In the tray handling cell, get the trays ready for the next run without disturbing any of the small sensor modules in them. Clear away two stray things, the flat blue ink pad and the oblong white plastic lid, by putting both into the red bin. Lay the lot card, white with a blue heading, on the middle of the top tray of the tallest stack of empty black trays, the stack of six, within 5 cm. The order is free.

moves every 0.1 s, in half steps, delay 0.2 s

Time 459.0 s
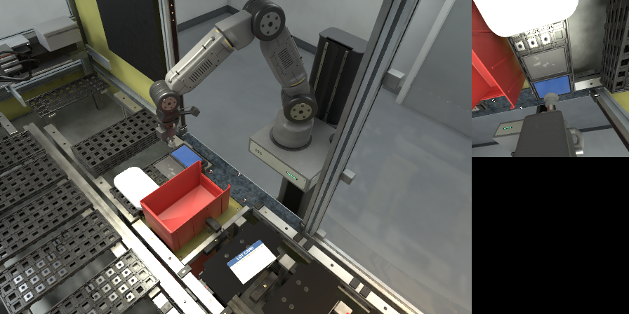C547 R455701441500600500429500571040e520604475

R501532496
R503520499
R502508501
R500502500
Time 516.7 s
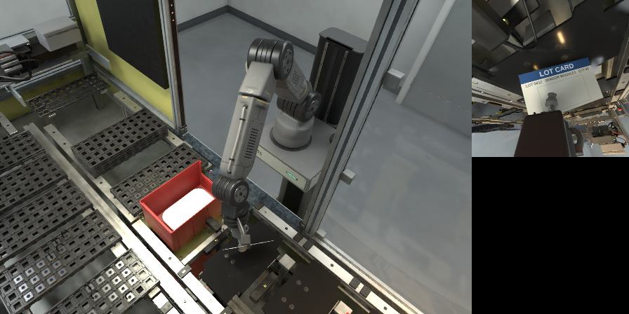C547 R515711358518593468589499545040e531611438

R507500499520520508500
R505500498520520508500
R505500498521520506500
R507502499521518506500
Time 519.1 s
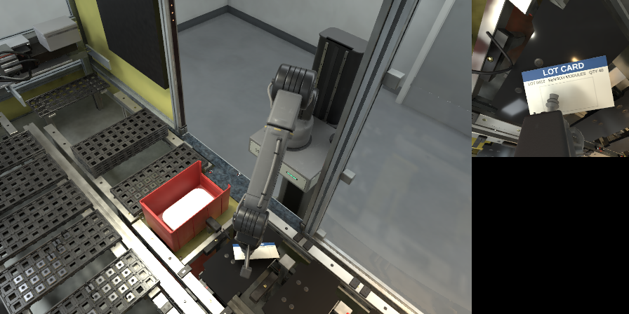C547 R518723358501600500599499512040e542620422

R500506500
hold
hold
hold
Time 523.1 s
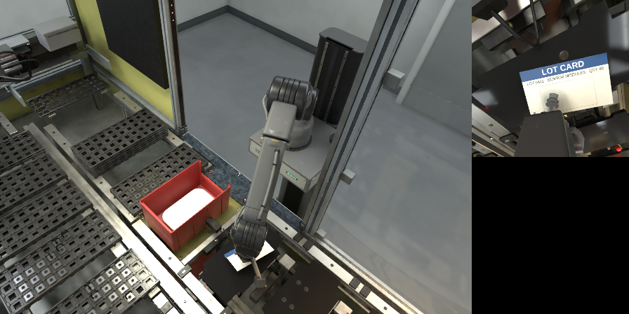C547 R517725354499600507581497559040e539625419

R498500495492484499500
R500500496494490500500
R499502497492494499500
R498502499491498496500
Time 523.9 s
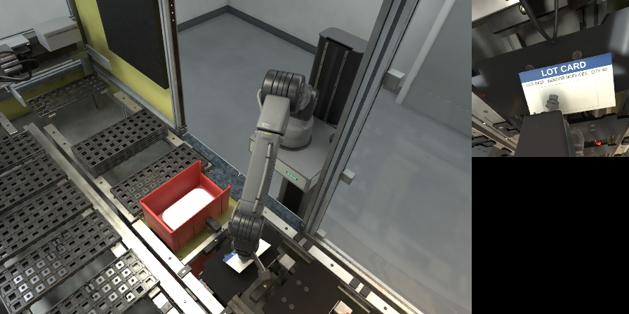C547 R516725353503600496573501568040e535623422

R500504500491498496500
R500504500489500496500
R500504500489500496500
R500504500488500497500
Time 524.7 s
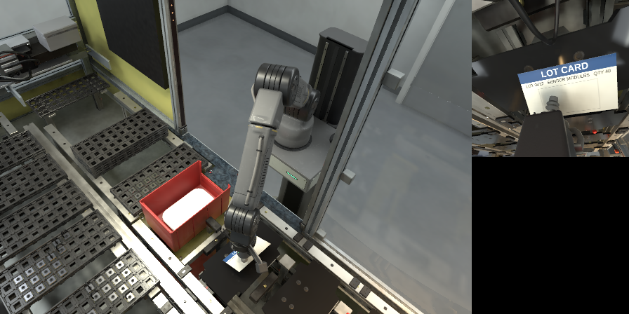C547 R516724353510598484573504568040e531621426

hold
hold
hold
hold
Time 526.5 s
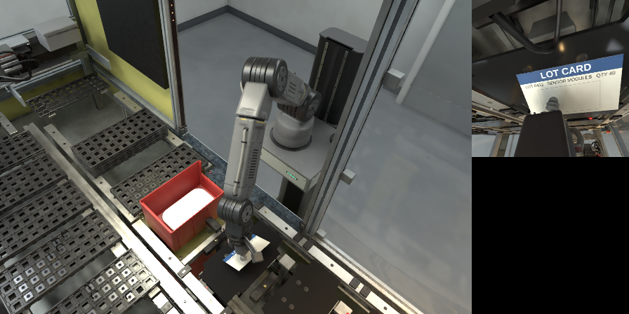C547 R516723353518594470574508567040e524620432

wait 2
R499514502492498499500
R499514502488498497500
R497514501489498496500
R497516501489498496500
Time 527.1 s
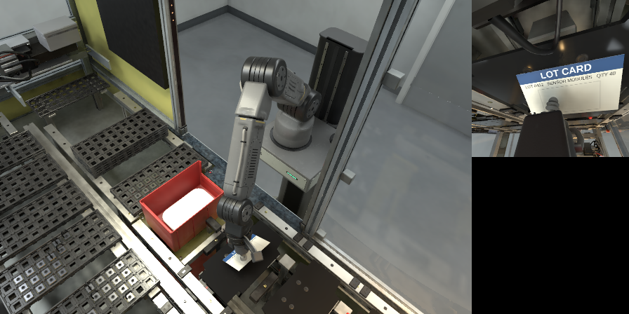C547 R516723353518593468574509567040e523620433

R497516501488498497500e465512516
R497516503488498497500e465514518
R497516503489498496500e467514517
R497518503487498495500e468516515
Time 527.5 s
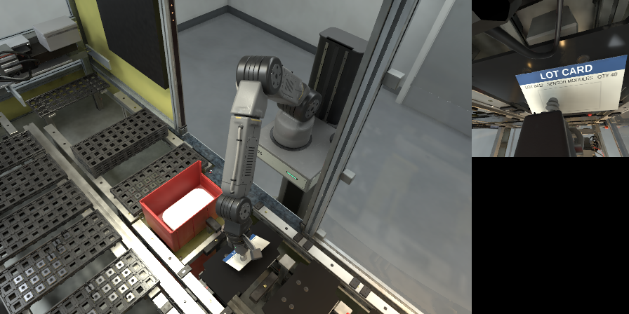C547 R516723353520591464574510566040e520620435

R497518503487498495500e466516515
R495518502489496496500
hold
R495518502492498499500
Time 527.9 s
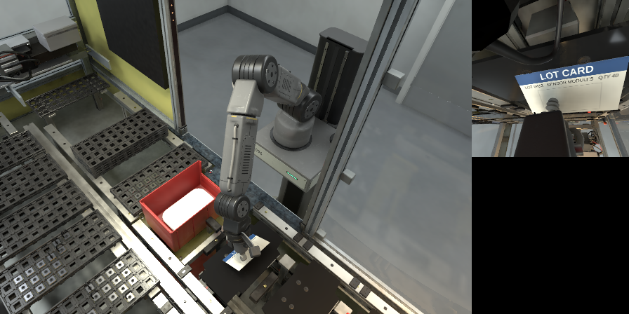C547 R517723353522589461574510566040e517621436

hold
hold
hold
R497520503491498496500
R497522503
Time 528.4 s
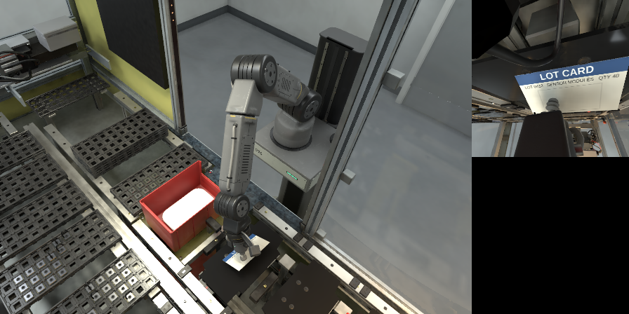C547 R516723353522589460575511566040e517621437

R497522503491498496500
R497522503489498496500
hold
R497520503491498496500
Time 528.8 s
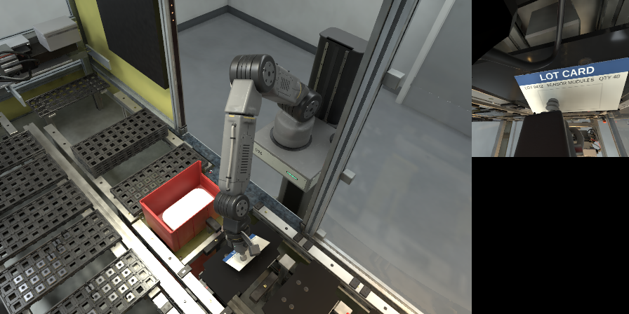C547 R517723353523588458575512565040e516621438

R497522503489496496500
R497522503490496494500
R497524503490498494500
R497524503489498496500
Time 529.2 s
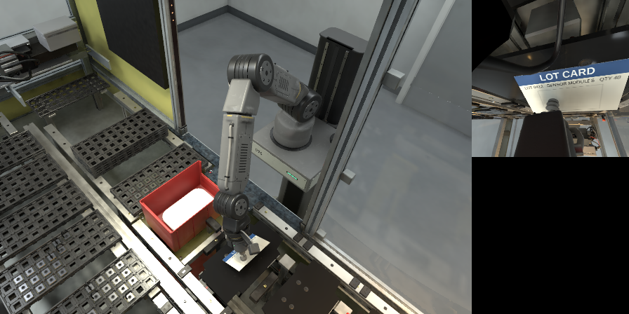C547 R517723353524587457575512565040e514622439

hold
hold
hold
hold
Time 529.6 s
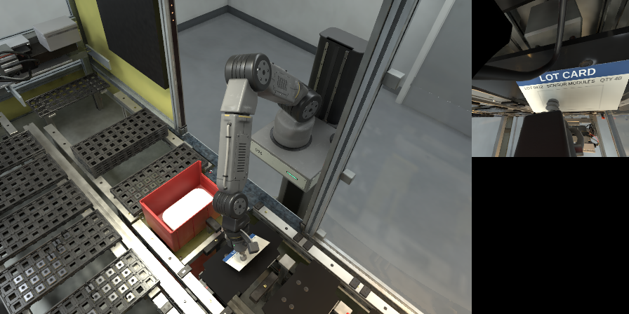C547 R517723353524586455575513565040e514622439

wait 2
R497526503490498494500
hold
R497526503490498494500
R497528503
R497528503490498494500
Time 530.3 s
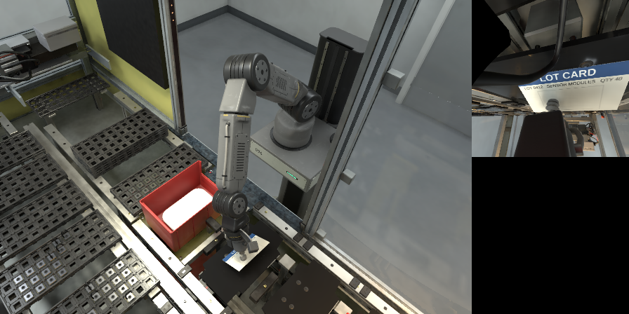C547 R516723353525585454575513565040e512623440

R497530503
R497530503490496494500
R497532503488496493500
hold
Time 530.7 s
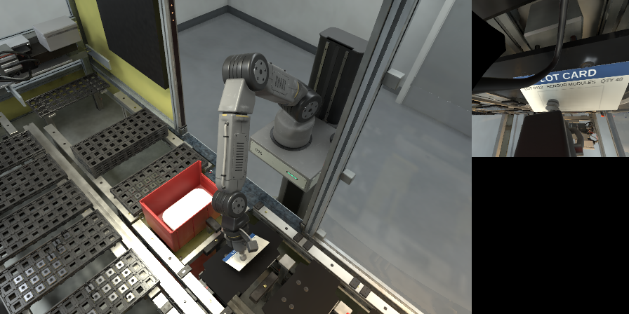C547 R516723353525585453575514565040e512623440

hold
hold
hold
hold
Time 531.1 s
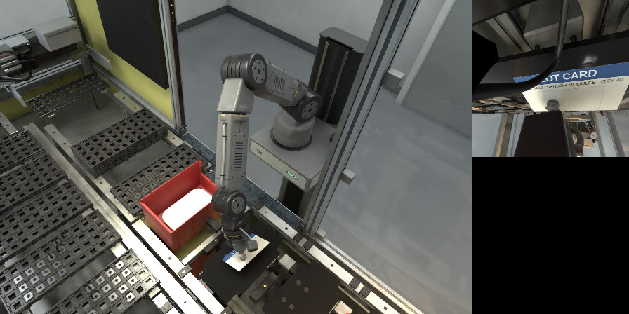C547 R516723353525584452575514564040e511623441

hold
R497532503488498493500
R500508500
R501504503493498497500
R500506500493498495500
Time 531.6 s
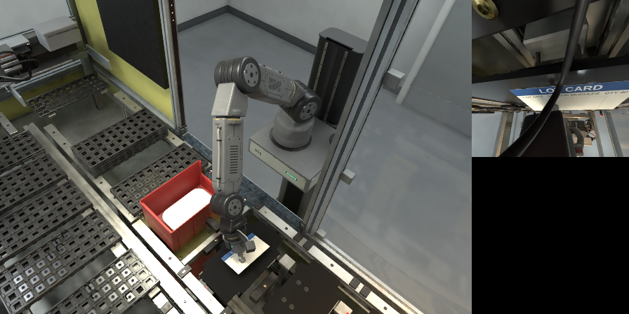C547 R516726353527581449575515564040e507627443

hold
R499504502497500497500
R500506500497500497500
hold
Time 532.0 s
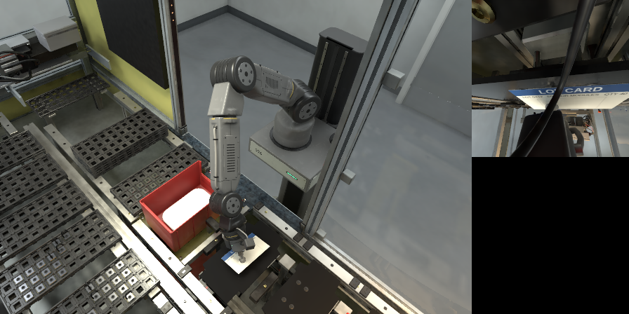C547 R516726353530579447575516565040e504629445

R500506500498502499500
hold
R500506500499500497500
hold
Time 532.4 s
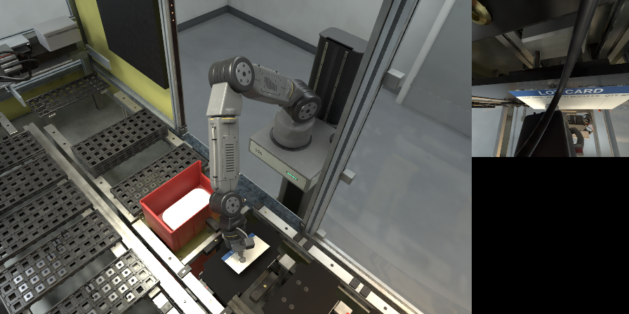C547 R516727353529578445575516564040e503629445

hold
hold
R500504500
R501500498
R501496498
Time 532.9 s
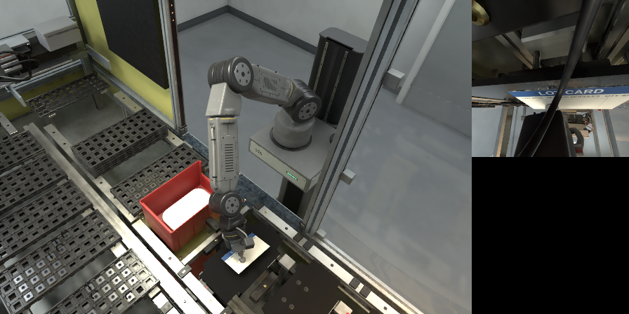C547 R516726353530578445575516564040e502630446

R503492497
R503490497
R503488499499500497500
R501486498500498494500
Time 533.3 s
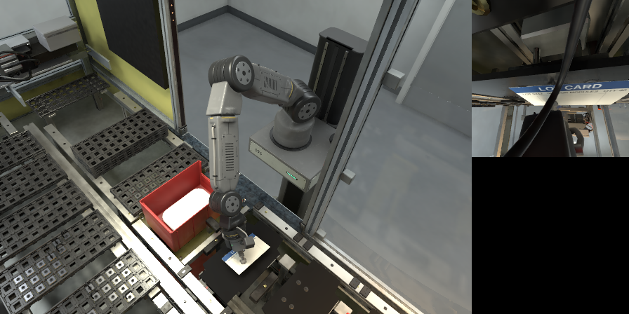C547 R517725353530578445575516564040e503629446

R500486500499496491500
R498488499498496488500
R497488501499498487500
R499488502499498487500
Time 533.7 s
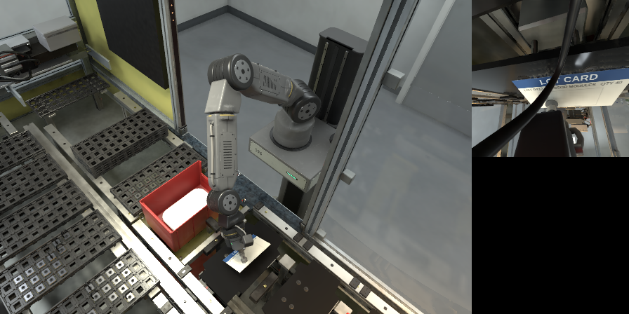C547 R517722353536575445575511566040e501630448

R499486502499496487500
R497486503499496487500
R497488503499496487500
R497488503499496487500
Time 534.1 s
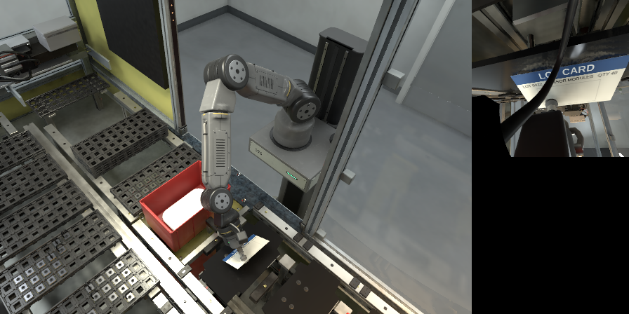C547 R516719353545571446574504567040e498632450

R497490503500496489500
R497492503499498491500
R499494502499498493500
hold
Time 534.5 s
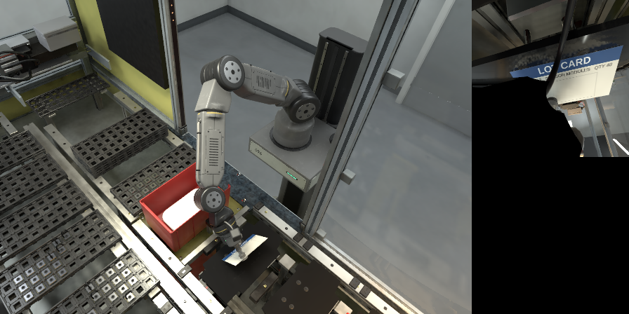C547 R516716354552567447572498569040e496634452

R500500500501500498500
R500500500
hold
hold
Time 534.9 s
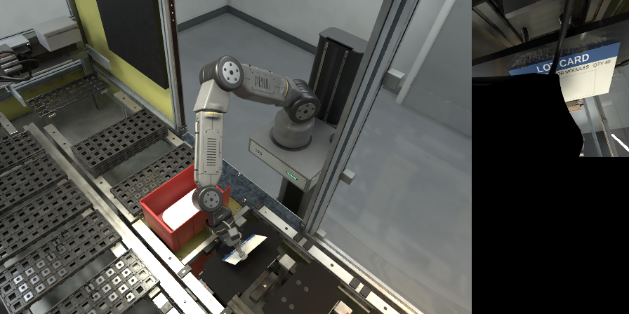C547 R516716354554566447572497569040e496635452

R503496499
R504494495
R505494493
R504494495
R503494497
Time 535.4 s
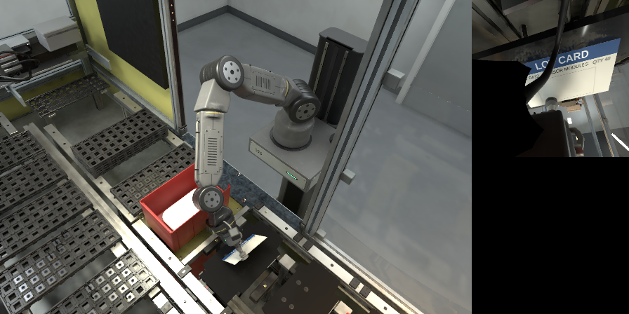C547 R516715353554566447572497569040e496634452

R503494497
R504496495
R504496495
R504494495
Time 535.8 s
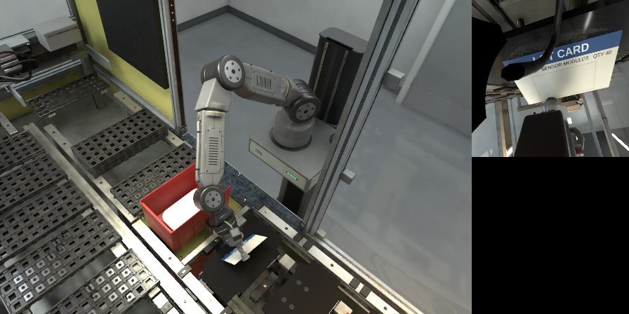C547 R517714352554566447572497569040e497633451

R503492497
R503492497
R505494498
R504494495
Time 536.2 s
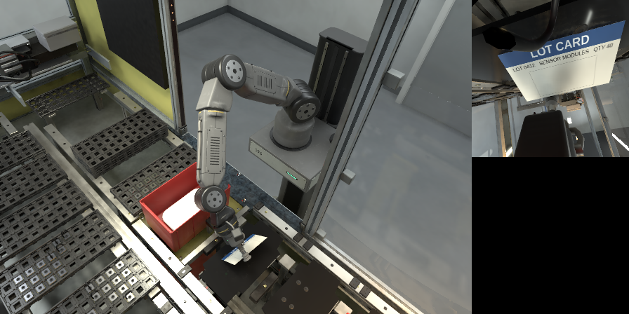C547 R518712352554566447572497569040e498632451

R504494495
hold
hold
hold
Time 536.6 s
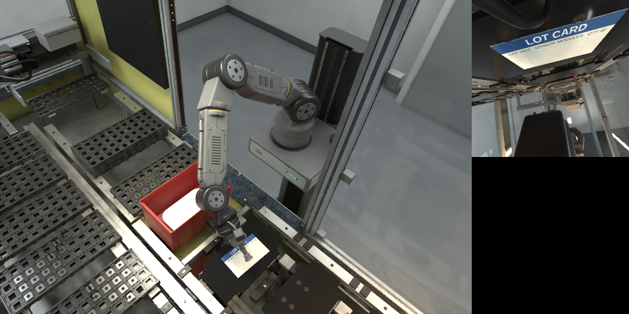C547 R519711351554566447572497569040e498632451

R500500500501500503500
R499500502505500504500
R500504504508500507500
R499506508511500511500
R500506511516500515500
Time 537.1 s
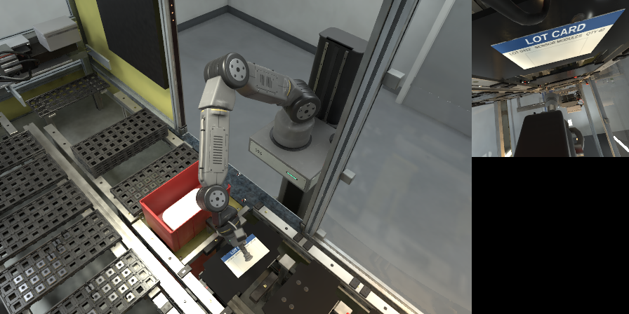C547 R519711351551569449572497569040e501630449

R499508513519502518500
R499510513520502519500
R499510513522500520500
R499510514522500522500
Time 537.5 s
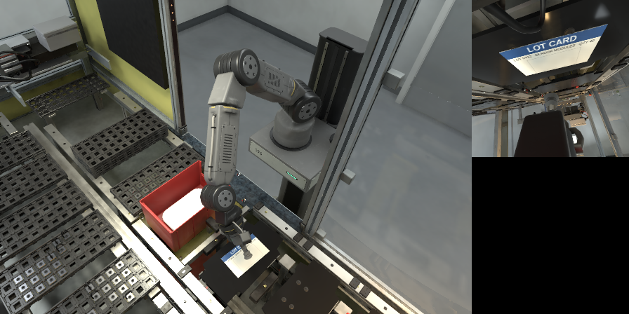C547 R518714354540582460573497568040e509623445

R500510515522502522500e544478477
R500508515522502522500
R499508514522500522500
R501510513522500522500
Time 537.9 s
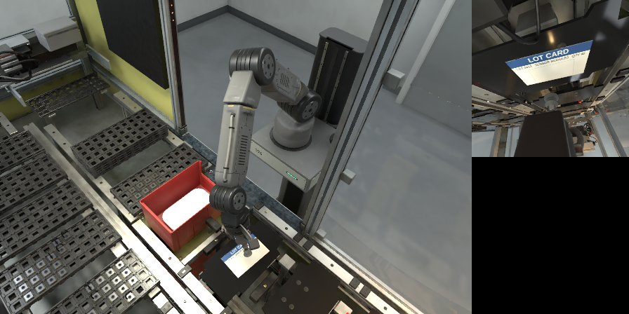C547 R518716358526593474574498567040e519618440

R499512513522502522500
R500514511522502520500
R499514508522500520500
R498514506520500521500
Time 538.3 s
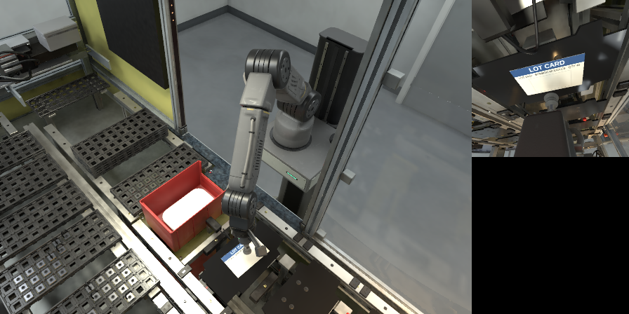C547 R518718360512598488575499566040e528616434

R499516502517502517500
R502518501511500511500
R502518501505500504500
R499514502
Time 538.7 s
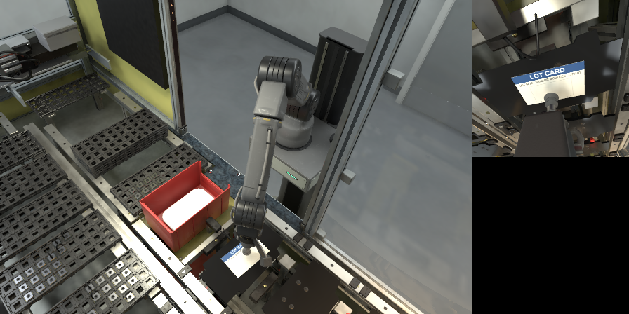C547 R518721361500600500575500566040e534618428

R500510500
R500508500
R500506500
hold
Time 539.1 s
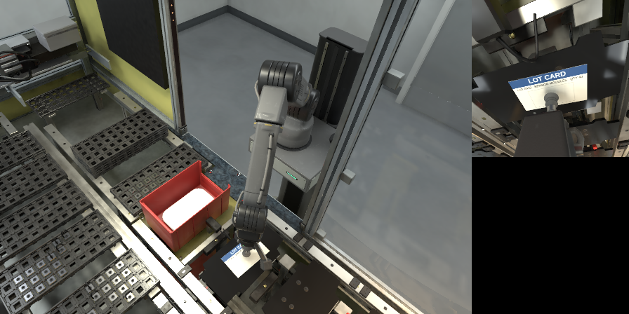C547 R518724361500600500575500566040e534619427

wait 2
R502502501
R503504503
R502506505
R501504503
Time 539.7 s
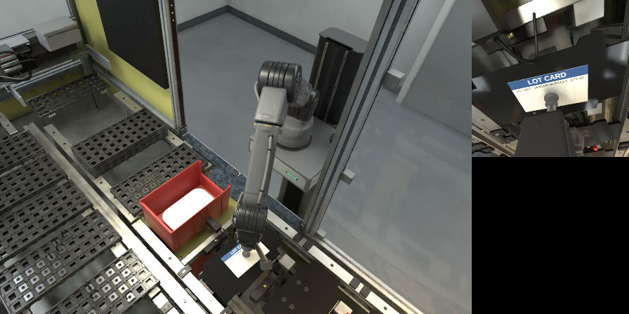C547 R518725361500600500575500566040e534619426

R500504500
R500506500
R500506500
R500506500
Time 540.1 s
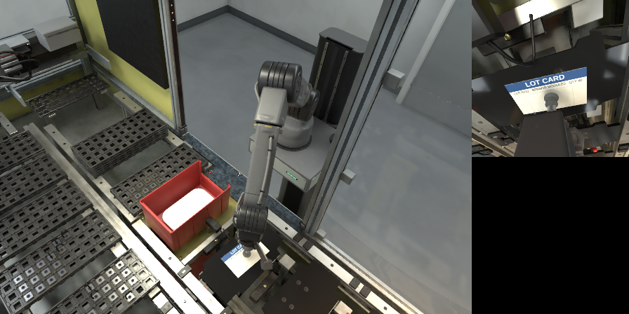C547 R518726362500600500575500566040e534619426

R500506500
R500506500
R500506500
R501506498
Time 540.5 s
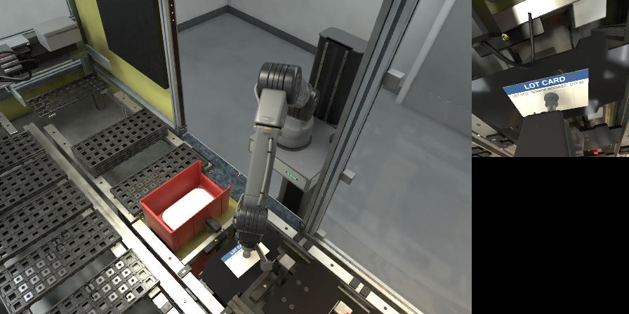C547 R518727362500600500575500566040e533620426

R501508498
R500508500
R500500500
hold
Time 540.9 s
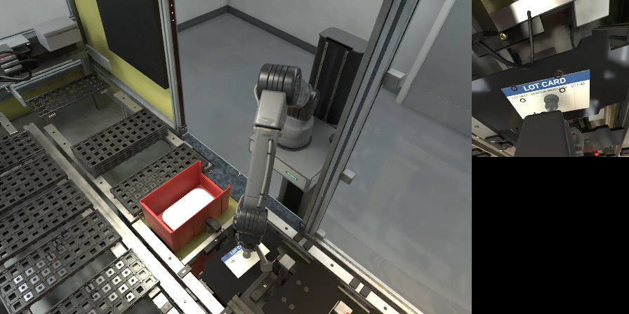C547 R518728361500600500575500566040e533621425

R500500500
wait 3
R500502500500500500460
hold
hold
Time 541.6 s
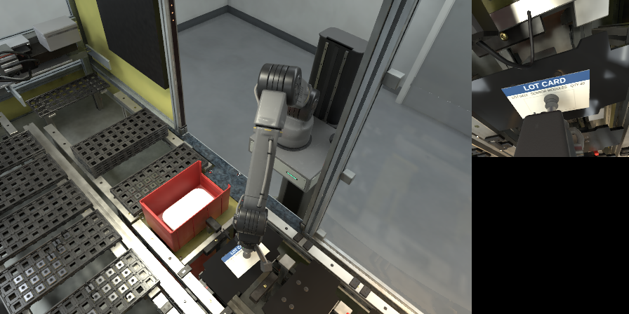C547 R518728361500600500575500566040e533620425

hold
hold
hold
hold
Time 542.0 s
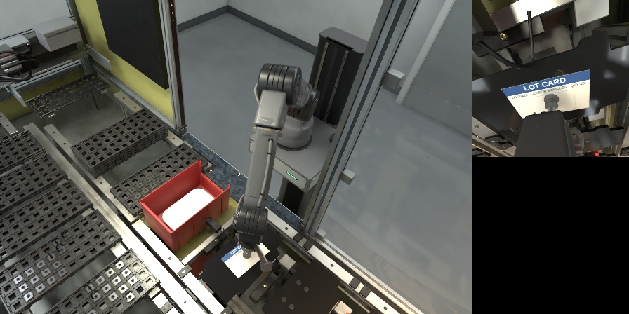C547 R518728361500600500575500566000e533620425

hold
hold
hold
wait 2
R499498502
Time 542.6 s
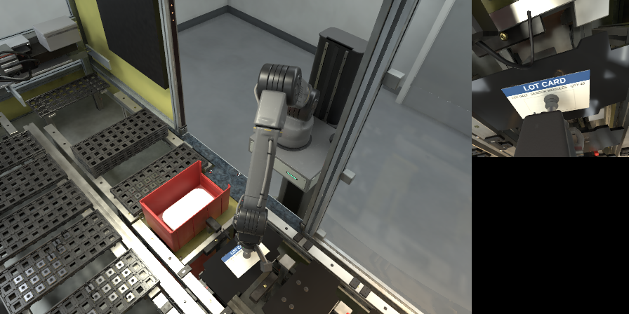C547 R518728361500600500575500566000e533620425

R499494502
R500490500
R500488500
R500482500
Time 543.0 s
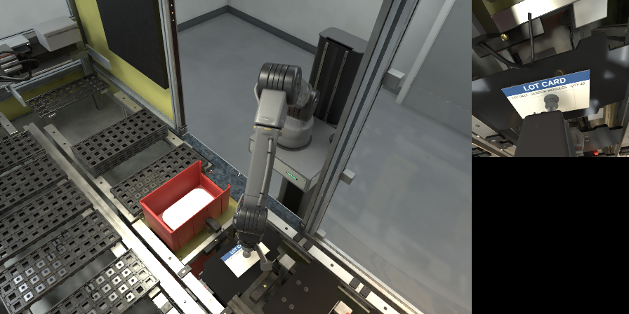C547 R518726362500600500575500566000e534620426

R500476500
R500468500
R500462500
R499452502
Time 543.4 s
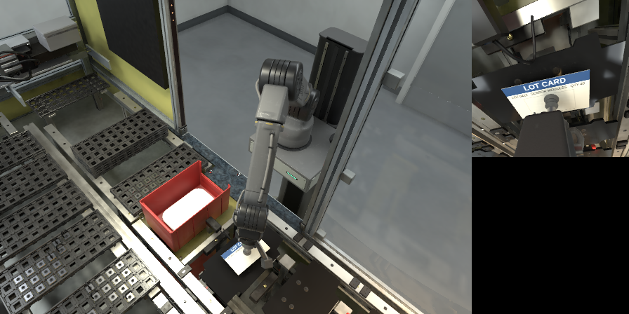C547 R518721362500600500575500566000e535617428

R499446502
R499444504
R499444504
R496442505
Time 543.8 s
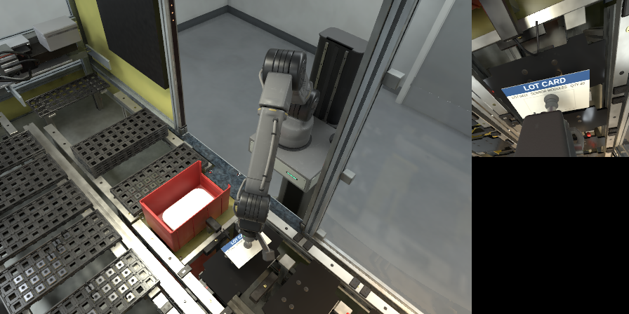C547 R518709362500600500575500566000e537612433

R493442506
R491442507
R490444509
R490450509
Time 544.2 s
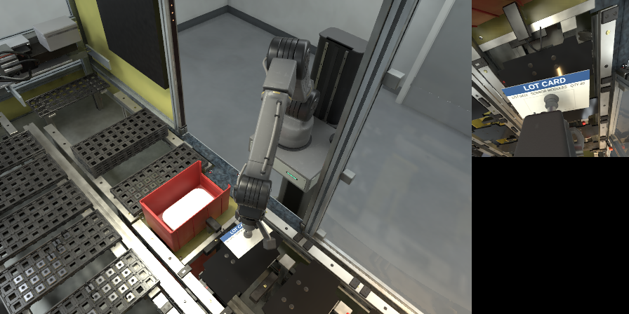C547 R517696364500600500575500566000e539608438

R490458509
R490468509
R491476507
R494488504
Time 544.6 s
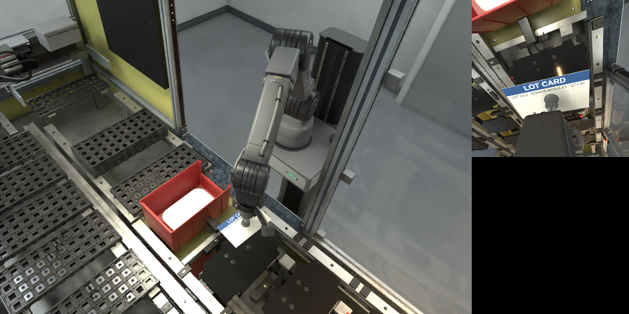C547 R514687366500600500575500566000e540605442

hold
R500500500
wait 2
R486502503
R450504512500502500500
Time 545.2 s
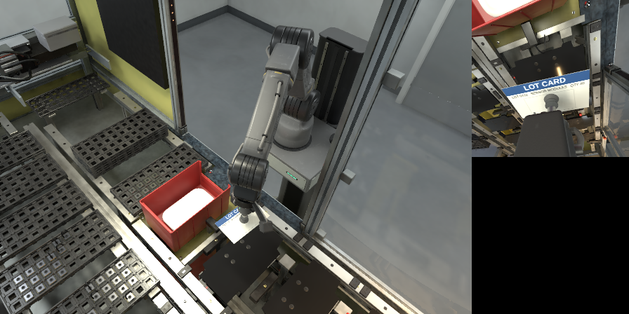C547 R514686366500600500575500566000e540605443

R400508529
R354514552500504500500e457516500
R317518580500506500500e451522500
R299516609e441526502
